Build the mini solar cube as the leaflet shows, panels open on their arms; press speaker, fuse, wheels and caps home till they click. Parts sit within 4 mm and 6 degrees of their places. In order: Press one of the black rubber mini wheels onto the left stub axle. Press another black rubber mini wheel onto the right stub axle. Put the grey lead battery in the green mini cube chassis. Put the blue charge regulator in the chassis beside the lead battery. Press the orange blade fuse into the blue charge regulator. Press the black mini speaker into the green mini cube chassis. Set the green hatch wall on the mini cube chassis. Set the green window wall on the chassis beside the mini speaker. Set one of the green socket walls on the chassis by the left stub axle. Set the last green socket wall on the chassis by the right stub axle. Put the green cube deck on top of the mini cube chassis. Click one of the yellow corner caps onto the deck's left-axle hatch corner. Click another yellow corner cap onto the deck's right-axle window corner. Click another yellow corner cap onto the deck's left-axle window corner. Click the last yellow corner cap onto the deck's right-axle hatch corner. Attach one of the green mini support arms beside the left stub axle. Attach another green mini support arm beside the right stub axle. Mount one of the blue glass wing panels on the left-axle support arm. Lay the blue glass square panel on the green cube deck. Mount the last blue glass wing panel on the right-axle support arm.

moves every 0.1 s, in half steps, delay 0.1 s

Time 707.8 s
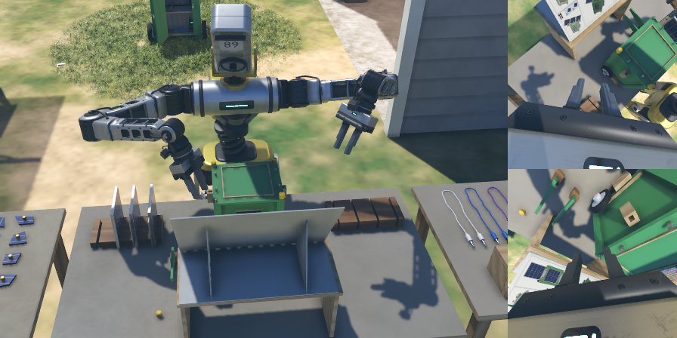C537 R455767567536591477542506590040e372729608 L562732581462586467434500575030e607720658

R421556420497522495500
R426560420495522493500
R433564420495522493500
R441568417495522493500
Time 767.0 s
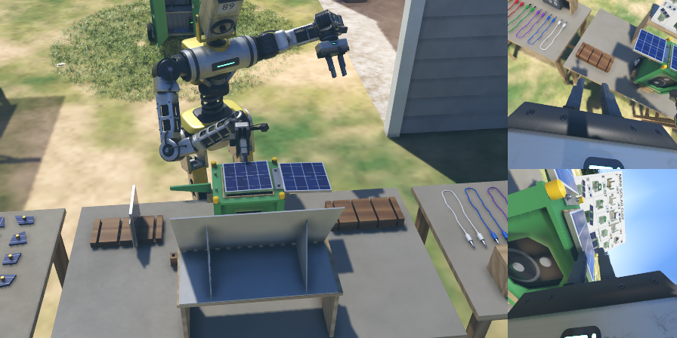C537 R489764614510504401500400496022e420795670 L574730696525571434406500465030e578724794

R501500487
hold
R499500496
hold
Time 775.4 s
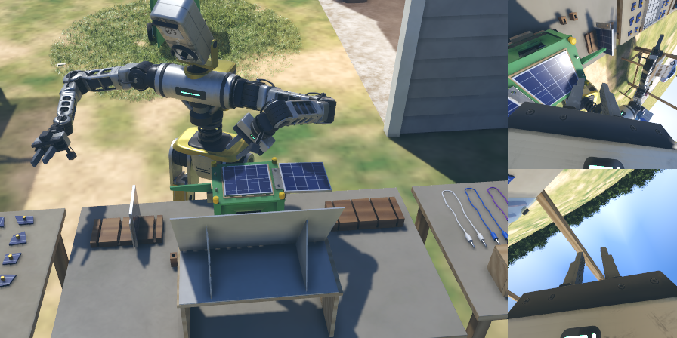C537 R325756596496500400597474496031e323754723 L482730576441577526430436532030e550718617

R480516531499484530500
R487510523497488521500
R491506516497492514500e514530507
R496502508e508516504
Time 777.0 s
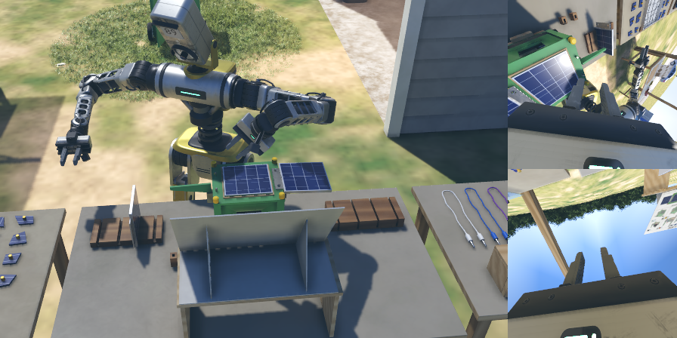C537 R346768611510500400600500510031e333764737 L482730576441577526430436532030e550718617

R601568535e547554523
R592582536e581580534
R589590534e623598542
R589588524502498499500e642592534
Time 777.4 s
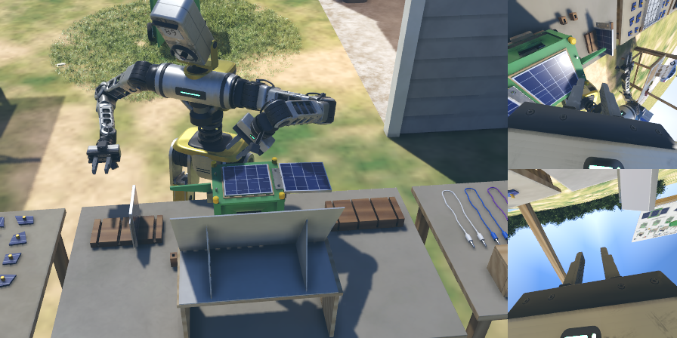C537 R367784619509499400600500509031e344776743 L482730576441577526430436532030e549718617

R591578513
R585558500
R575540493
R554522490
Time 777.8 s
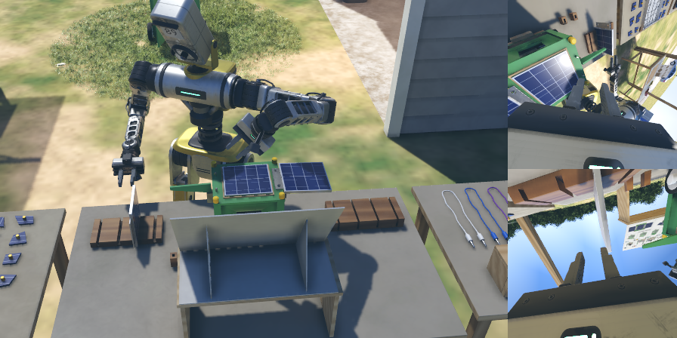C537 R386799621510500400600500510031e374793748 L482730576441577526430436532030e549718617

R533512492
R517506496
R507502500
R503500501
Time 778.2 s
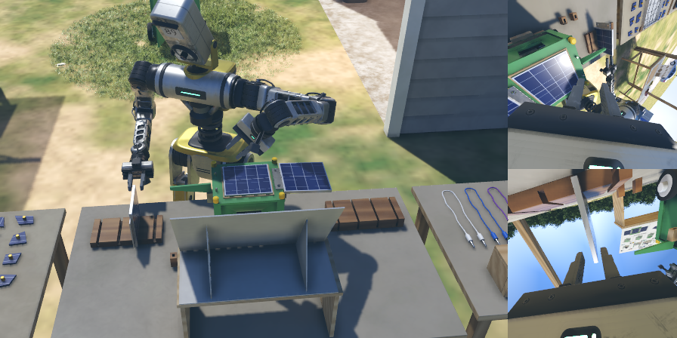C537 R393801619510500401599499510031e380796746 L482730576441577526430436532030e549718617

hold
hold
R502502482e465508478
R503502462498498501500e436512452
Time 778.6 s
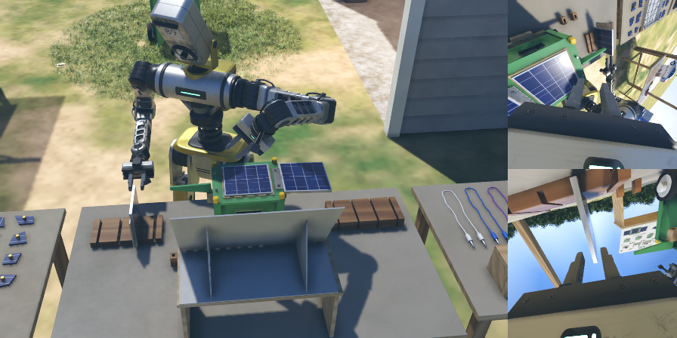C537 R393801619510500401599499510031e380796746 L482730576441577526430436532030e549718617

R503502454e432512442
R505502458501500502500e447510444
R505502468e465508456
R503500476e479504469
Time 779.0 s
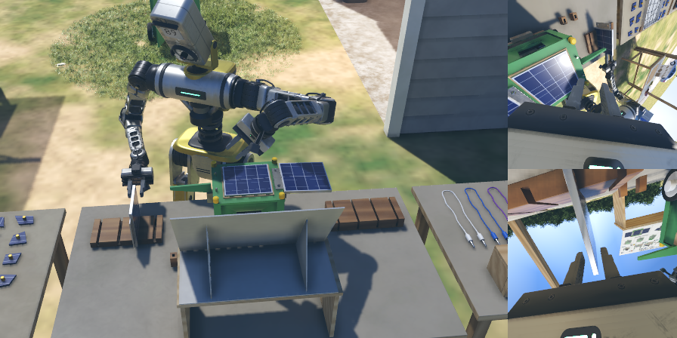C537 R394802610511500401599500511031e368799734 L482730576441577526430436532030e549718617

R501502487e489502483
Re497500495
hold
R500498500500500500469
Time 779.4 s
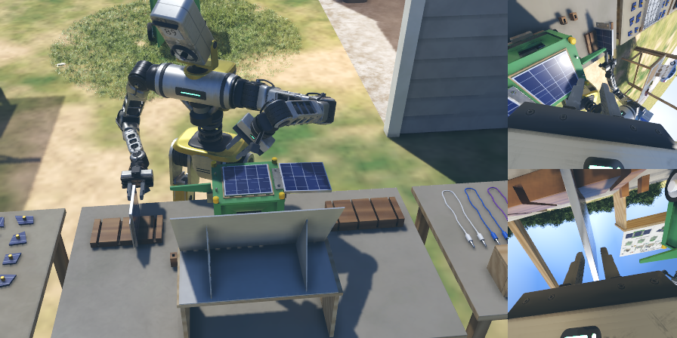C537 R394802607511500401599500511031e365800730 L482730576441577526430436532030e549718617

hold
hold
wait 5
R501498502
hold
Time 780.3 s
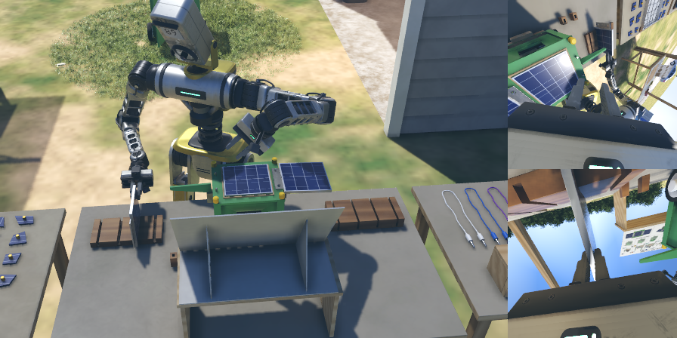C537 R394802607511500401599501511010e365800730 L482730576441577526430436532030e549718617

hold
R503498501499500498500
hold
R502494499
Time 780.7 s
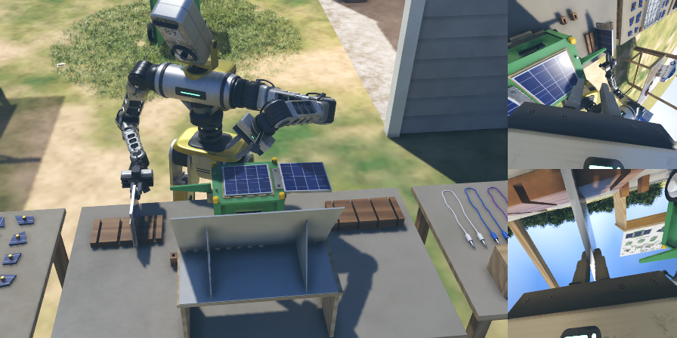C537 R394802608510500401599501510010e365799730 L482730576441577526430436532030e549718617

R500474500
R502448499
R502436496499498498500
R504432488498494494500
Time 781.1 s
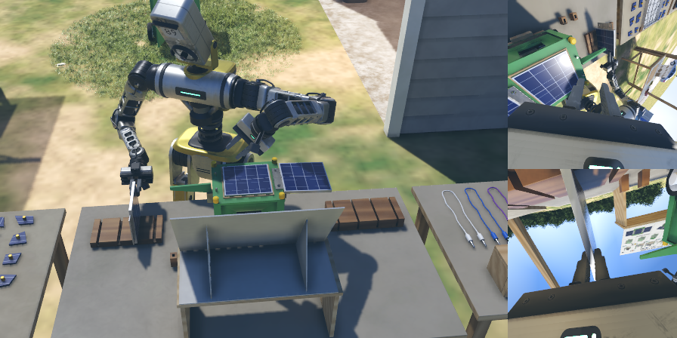C537 R395796607510500401599500510010e359797728 L482730576441577526430436532030e549718617

R510430469500486486500
R516432448501476477500
R518434434504470471500
R518438427508466466500
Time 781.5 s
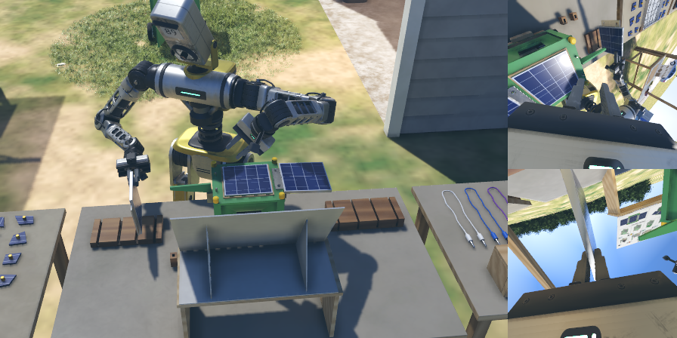C537 R397782601521500402597490521010e345792714 L482730576441577526430436532030e549718617

R517438425511464466500
R516440428514464467500
R518440434515466468500
R519440443516468470500
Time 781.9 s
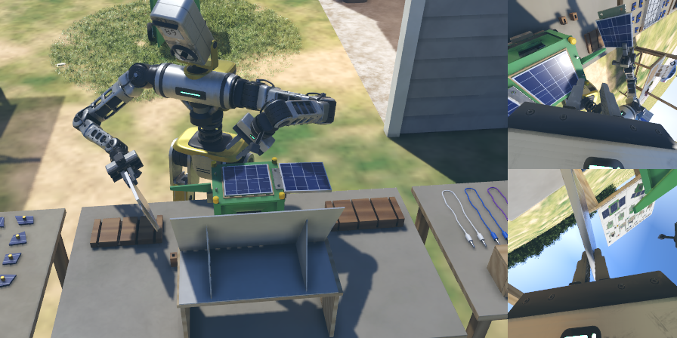C537 R401769585546500411583464543010e333778692 L482730576441577526430436532030e549718617

R525438451515468473500
R531434460516468474500
R536428468519470475500e499384431
R541418479523468477500e508382441
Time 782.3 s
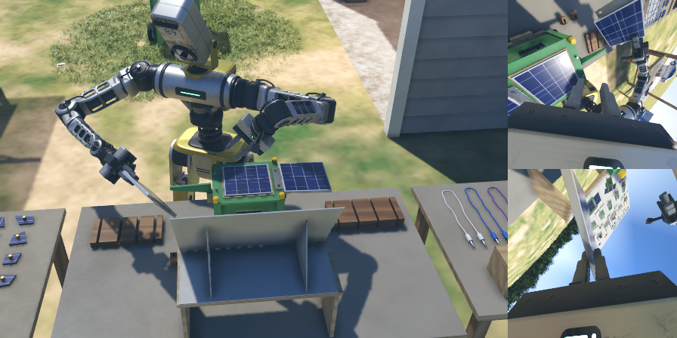C537 R407756575566498425561443555010e328755674 L482730576442577526430436532030e549718617

R553412493524466479500
R564408505525468480500
R568418514527468479500
R564444519530466480500
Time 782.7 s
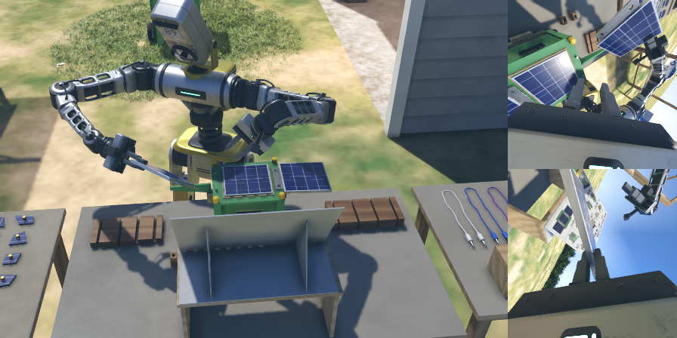C537 R418738573582498443536425555010e332731663 L482730576441577526430436532030e549718617

R555478516534462482500
R544514511536460482500
R533544509539458486500
R523570509538460488500
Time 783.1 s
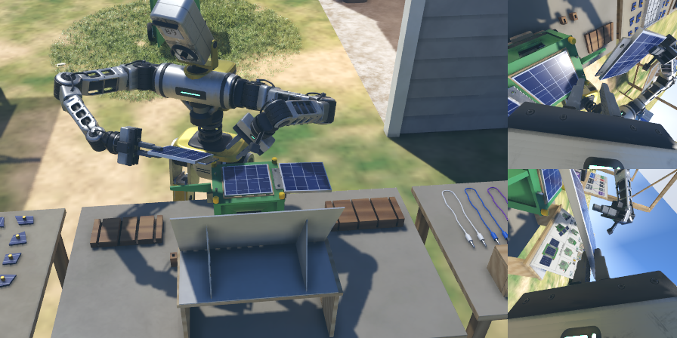C537 R430732576595498468512409540010e341720654 L482730576441577526430436532030e549718617

R514582507536462492500
R509588506535464495500
R508584504530468499500
R505576504524476500500
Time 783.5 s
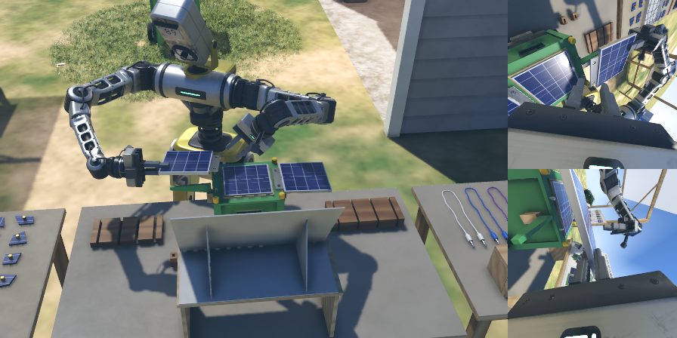C537 R433749578600497497498401514010e352729643 L482730576441577526430436532030e549718617

R503564501517484500500
R502548499509492499500
R502532499504496499500
R499516498
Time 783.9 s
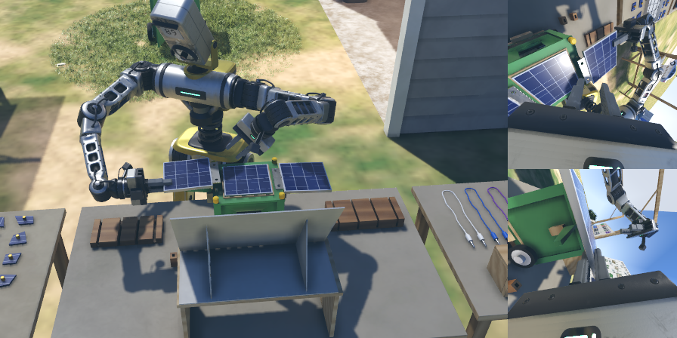C537 R434763578599497510497400501010e362739637 L482730576441577526430436532030e549718617

R500506500
R502502499
hold
R500500500502500499500
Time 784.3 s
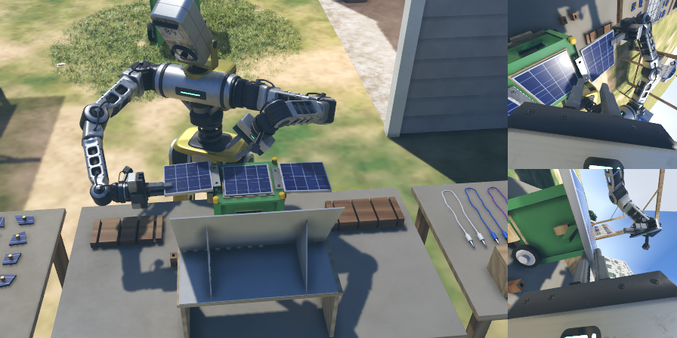C537 R434766578599498511498400500010e363741637 L482730576441577526430436532030e549718617

hold
hold
R497496495501504497500
R495496493501508497500
R497496495
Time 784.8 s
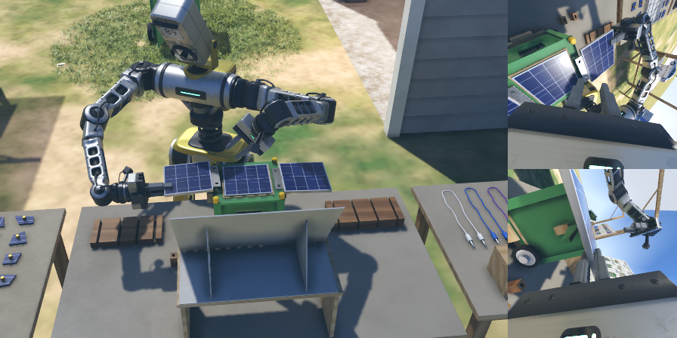C537 R434766577599497510497400500010e363741637 L482730576441577526430436532030e549718617

R498496497500504500500
hold
hold
hold
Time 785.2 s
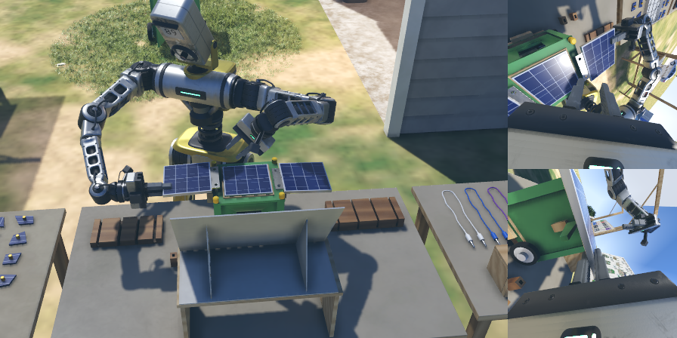C537 R434765576600497506497400500010e361740638 L482730576441577526430436532030e549718617

R502502499
R502506499
R502508499
R500508500
R500512500
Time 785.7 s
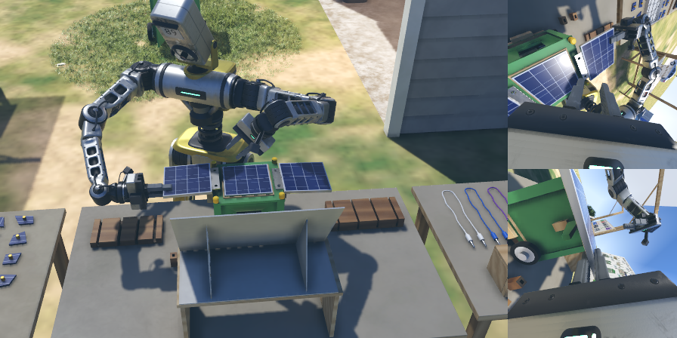C537 R434766576600497506497400500010e362741637 L482730576441577526430436532030e549718617

R500516500
R500516500
R498516501
R498508501
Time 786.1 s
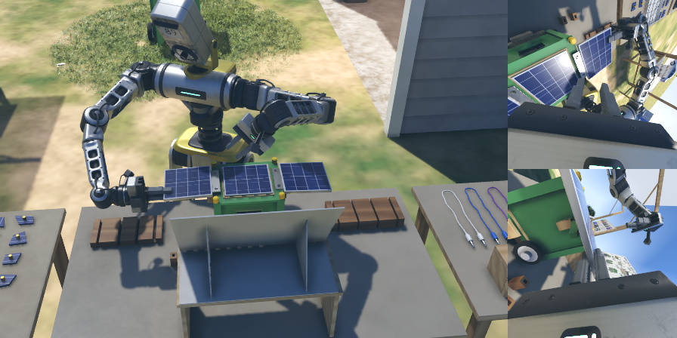C537 R434770576600497506497400500010e363743637 L482730576441577526430436532030e549718617

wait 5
R497500499
hold
hold
hold
R498500501501500502515
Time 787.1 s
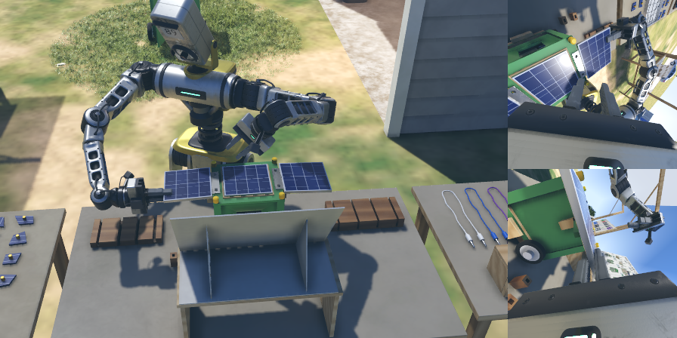C537 R434771576600497506497400500010e363744637 L482730576441577526430436532030e549718617

R498500501501500502512
hold
hold
R490500500
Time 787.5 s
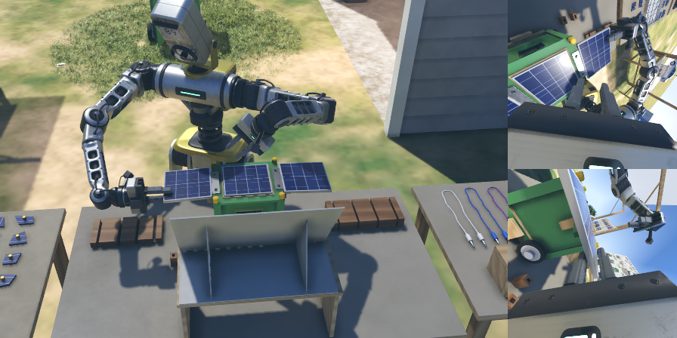C537 R433771576600497506497400499022e362744637 L482730576441577526430436532030e549718617

R467502498
R443502498
R425500500
R422494503e481496508
